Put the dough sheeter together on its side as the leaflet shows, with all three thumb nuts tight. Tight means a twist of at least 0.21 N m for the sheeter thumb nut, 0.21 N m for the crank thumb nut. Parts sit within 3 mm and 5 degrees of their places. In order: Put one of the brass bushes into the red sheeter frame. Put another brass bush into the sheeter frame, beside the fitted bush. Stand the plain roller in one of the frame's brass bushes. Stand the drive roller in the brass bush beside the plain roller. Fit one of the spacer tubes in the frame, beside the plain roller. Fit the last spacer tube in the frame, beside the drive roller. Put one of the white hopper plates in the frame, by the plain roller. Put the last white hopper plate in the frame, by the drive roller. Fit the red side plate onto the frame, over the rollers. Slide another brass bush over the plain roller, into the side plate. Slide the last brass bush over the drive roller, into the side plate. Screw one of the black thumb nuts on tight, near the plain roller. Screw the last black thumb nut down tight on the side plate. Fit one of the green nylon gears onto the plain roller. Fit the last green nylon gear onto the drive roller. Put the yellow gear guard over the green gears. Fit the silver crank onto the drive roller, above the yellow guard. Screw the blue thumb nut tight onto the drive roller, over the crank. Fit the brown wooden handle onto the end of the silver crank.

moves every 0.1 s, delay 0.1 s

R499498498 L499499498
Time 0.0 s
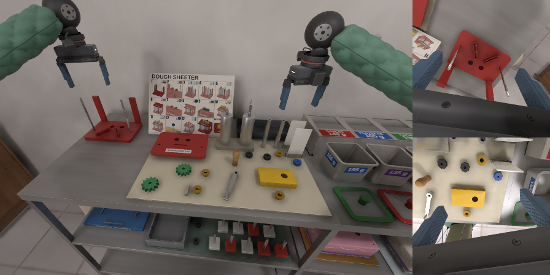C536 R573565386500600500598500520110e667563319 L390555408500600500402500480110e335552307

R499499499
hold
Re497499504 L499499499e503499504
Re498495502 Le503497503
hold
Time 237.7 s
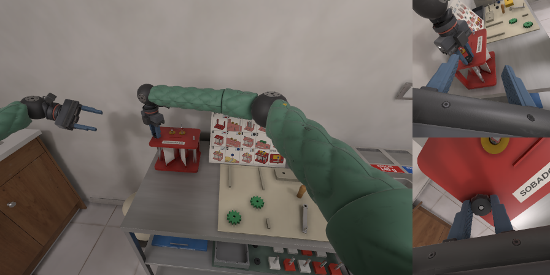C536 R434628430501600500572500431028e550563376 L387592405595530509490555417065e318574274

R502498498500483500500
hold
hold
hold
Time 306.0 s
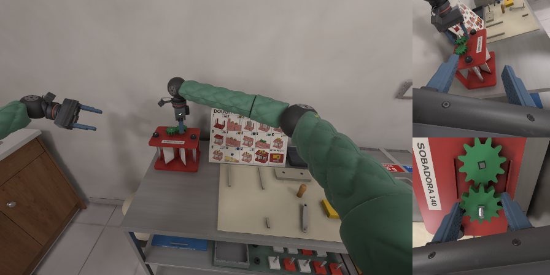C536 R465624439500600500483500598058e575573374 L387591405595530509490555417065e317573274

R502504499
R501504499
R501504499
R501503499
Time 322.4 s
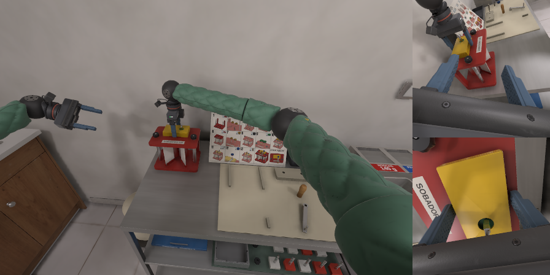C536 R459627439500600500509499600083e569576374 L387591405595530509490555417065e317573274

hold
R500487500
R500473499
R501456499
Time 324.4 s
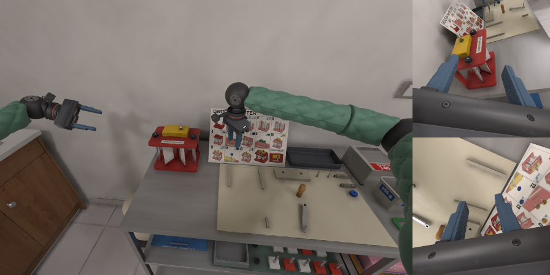C536 R529616398505600504449499586041e642570345 L386591406595530509490555417065e316574275

R555523466500486499500
R556524465500486499500
R555524465500487499500
R554524466501487499500
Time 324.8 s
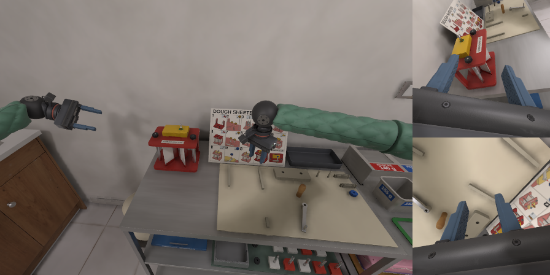C536 R552626384505600506432499574041e662570324 L386591406595530509490555417065e316574275

R554524468501486499500
R554525469501486499500
R553527469501487499500
R550531469501488499500
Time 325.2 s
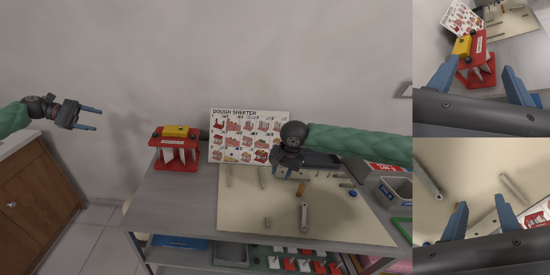C536 R574637371505600508419499559041e678566300 L386591406595531509490555417065e316574276

R546534472501488499500
R540537476500490499500
R533538481500492500500
R520532488501495500500
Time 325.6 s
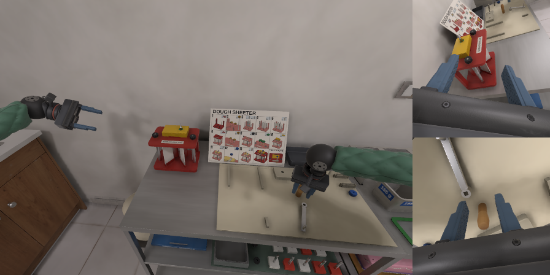C536 R593652360505599510410500545041e686559280 L386591407595531509490555417065e316574277

R512525492501497500500
R505515496
R502509497
R500504498
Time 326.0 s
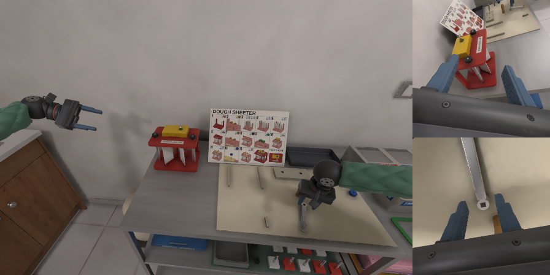C536 R600663357504599511408499540041e686558276 L386591407595531509490555417065e316574277

R499502498
hold
hold
hold
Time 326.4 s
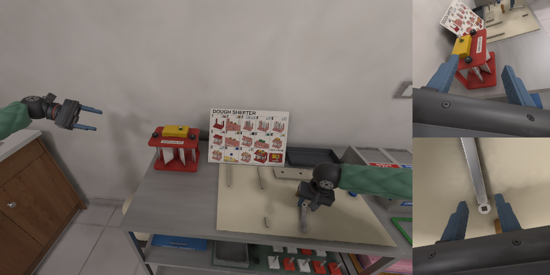C536 R600665357504599511408499540041e686558276 L386591407595531509490555417065e316574276

hold
hold
R498498499
R497498499
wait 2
R500499499
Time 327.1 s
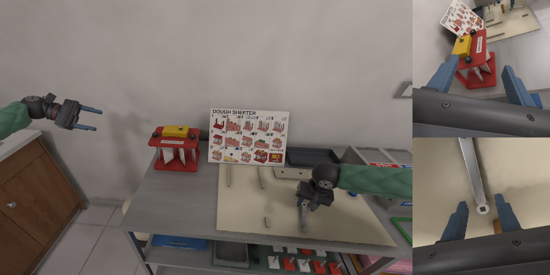C536 R599665357504599511408499540041e686559277 L386591407595531509490555417065e316574276

R500504498
R499510496499500499500
R499514496
R499514498
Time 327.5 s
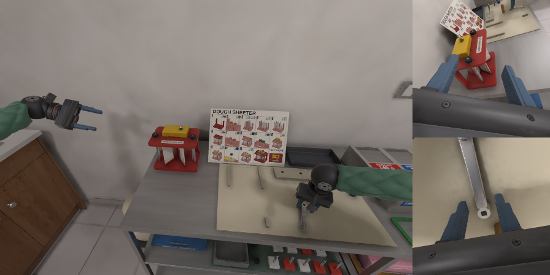C536 R599668356505599510408500540041e686559278 L386591407595531509490555417065e316574277

R500509499
R500503499501500500460
hold
hold
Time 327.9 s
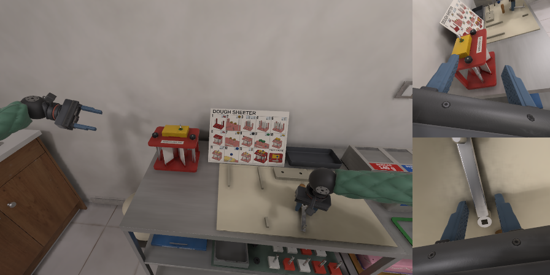C536 R599671356505599510408500540035e686561279 L386591407595531509490555417065e316574276

hold
hold
hold
R499487500
R496474501
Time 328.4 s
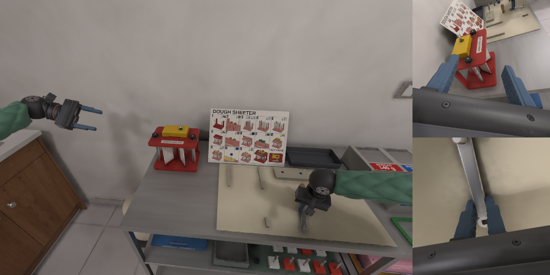C536 R599671356505599511408500540015e686561279 L386591407595531509490555417065e316574276

R487459506499499500500
R476451512
R465449520499498500500
R458453523499497501500
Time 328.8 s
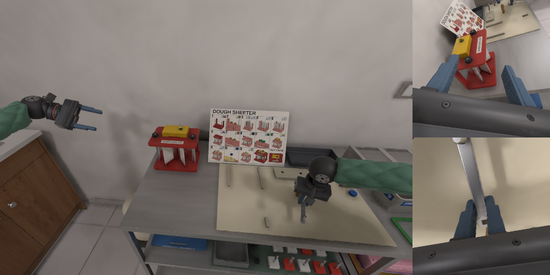C536 R594657359505599510408500539015e685560280 L386591407595531509490555417065e316574277

R452458526499497501500
R448461528499497501500
R446467529499496500500e470518563
R446470529499496500500
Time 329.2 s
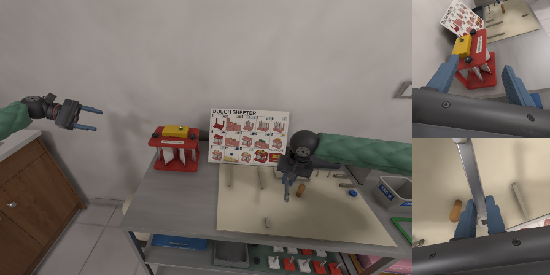C536 R575640370503600509406500535015e679567297 L386591407595531509490555417065e316574276

R446469529499496500500
R446469528499496501500
R447469529499496501500
R446471530499497501500
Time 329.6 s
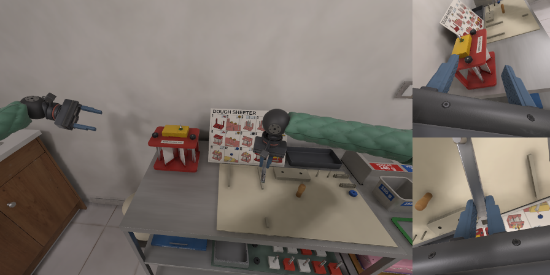C536 R553628382503600507405500530015e665572320 L386591406595531509490555417065e316574276

R446472531499497500500
R446473530499496500500e447500552
R446472531499496501500e445497549 L501498498
R447471530499496501500e444495545
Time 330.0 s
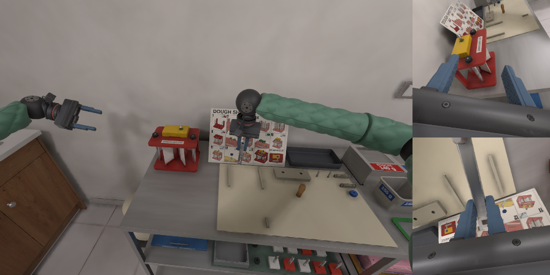C536 R531617395502600505403501525015e646573342 L386591406595531509490555417065e316574275

R449472530500497501500
R449473529500496501500
R447475529499496501500
R445478529499496500500
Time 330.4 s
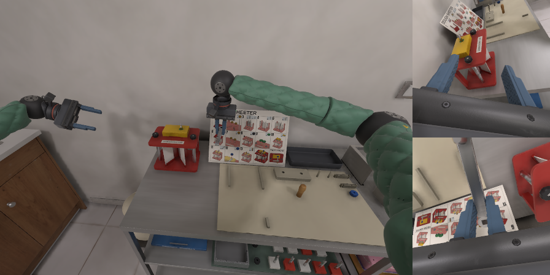C536 R509605408501600503402500520015e624570358 L386591406595530509490555417065e316573275

R442481530499496500500
R444487530500496501500e433493526
R445495532500496501500e433495522
R449504530500497501500e435498518
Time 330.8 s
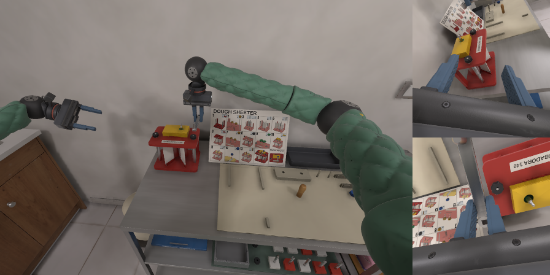C536 R485598420500600501401500514015e599566369 L387591405595530509490555417065e317573274

R460514524500498500500
R472518518500498501500
R484521512
R492520507500499501500
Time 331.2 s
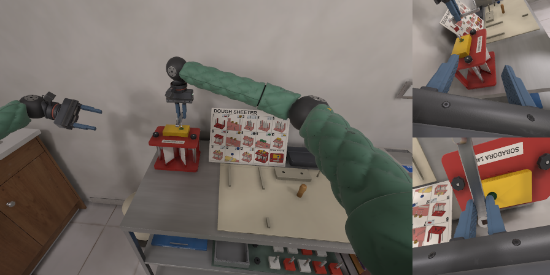C536 R467603431500600500400500510015e580566374 L387591405595530509490555417065e317573274

R497515503
R500510501
R501505499
R501502498
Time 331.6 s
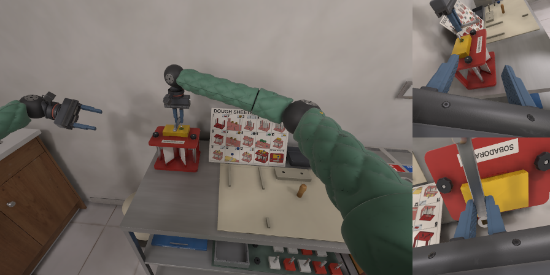C536 R464610433500600500400500509015e577570374 L387591405595530509490555417065e317573274

hold
hold
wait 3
R503498499
R504498499
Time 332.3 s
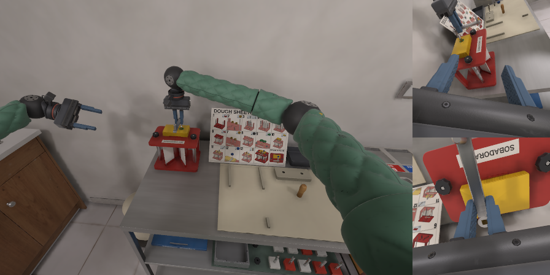C536 R464611433500600500400500509015e577570374 L387591405595530509490555417065e317573274

hold
hold
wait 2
R501499499
R500500498
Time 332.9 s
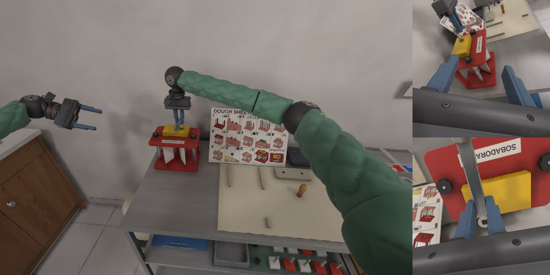C536 R465611433500600500400500509015e577570374 L387591405595530509490555417065e317573274

R501502498
R501503499
R502504499
R501505499
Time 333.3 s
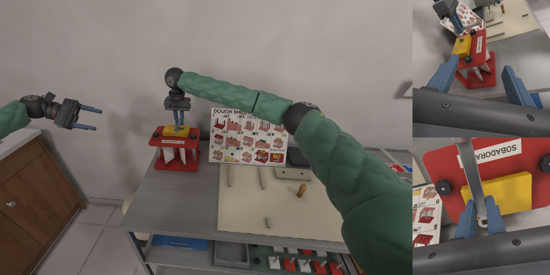C536 R465612433500600500400500509015e577571374 L387591405595530509490555417065e317573274

R501505499
R501504499
R502504499
R502504499
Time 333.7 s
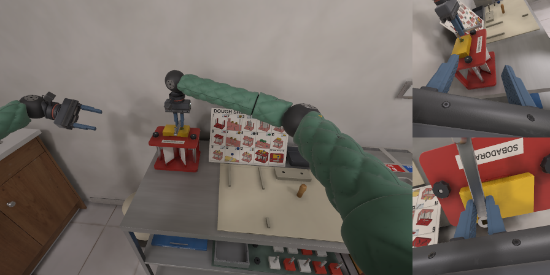C536 R465615433500600500400500509015e577572374 L387591405595530509490555417065e317573274

R501504499
R501504499501500499500
R501504499
R501504498500500500500
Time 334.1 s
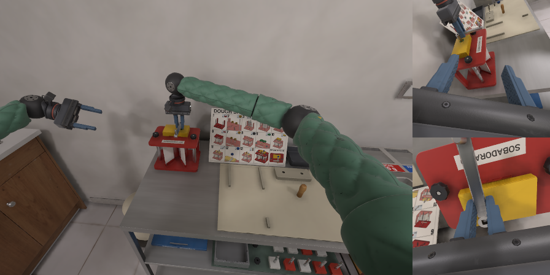C536 R465618433500600500400500509015e577574374 L387591405595530509490555417065e317573274

R502504498
R502504499
R501504499
R501504499
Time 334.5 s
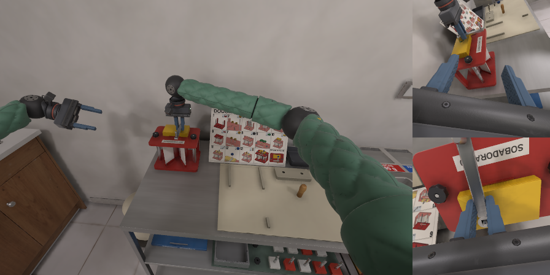C536 R465620433500600501400500509015e577575374 L387591405595530509490555417065e317573274

R501504498
R501503499
R501501499
R502498499
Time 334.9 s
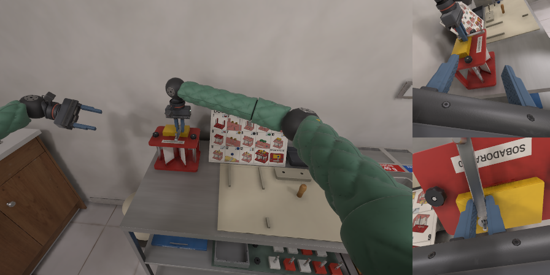C536 R465622433500600501400500509015e577576373 L387591405595530509490555417065e317573274

hold
hold
hold
R501498498
R501498498500500500515
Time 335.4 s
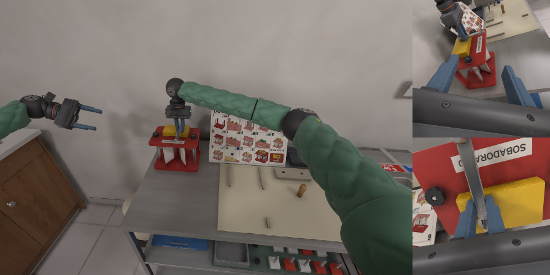C536 R465622433500600501400500509015e577576373 L387591405595530509490555417065e317573274

R501498499500500500513
hold
hold
hold
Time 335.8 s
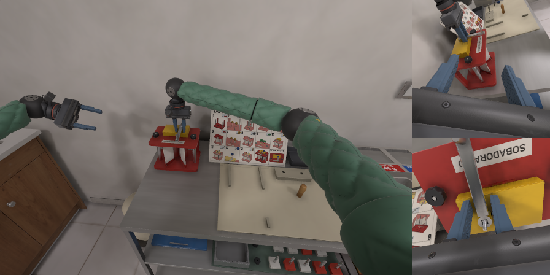C536 R465622433500600501400500509028e577576374 L387591405595530509490555417065e317573274

hold
R501487498
R502474497
R507460496
R516454495500502500522
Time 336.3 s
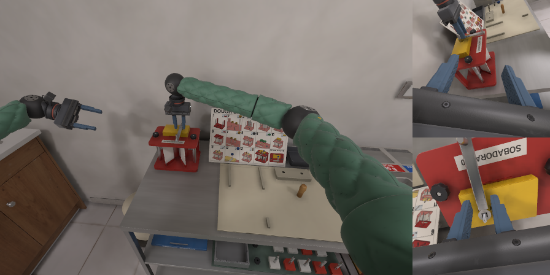C536 R465616432500600501400500509028e577574374 L387591405595530509490555417065e317573274

R532455491500504500500
R547464486500504500500e534489494
R559477484500505500500e544494490
R564490483500506500500e551499485
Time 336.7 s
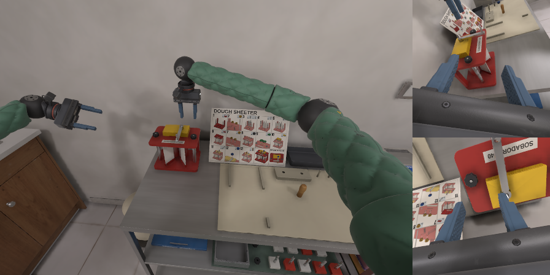C536 R479599429500600501401500514050e589567372 L387591405595530509490555417065e317573274

R566503481499507500500
R567508480499507500500
R564512482499506500500
R562512483499506500500
